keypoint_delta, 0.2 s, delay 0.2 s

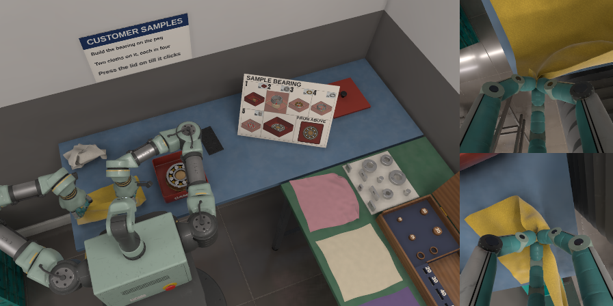R -385 1443 703, 0 100 0, -47 0 -88, 4, tips 0 -9 144, 9 4 144, -9 5 144. L -561 1411 635, -1 100 0, 82 1 58, 0, tips 0 8 143, 9 -4 144, -6 -1 143. Base. Camera 1560, 0 84 54, 100 -1 0

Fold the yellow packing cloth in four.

R499500501497501495502501503t500513493i481490487m519489487 L500500500503500503495500497t500489493i481510487m518507487 B500500500
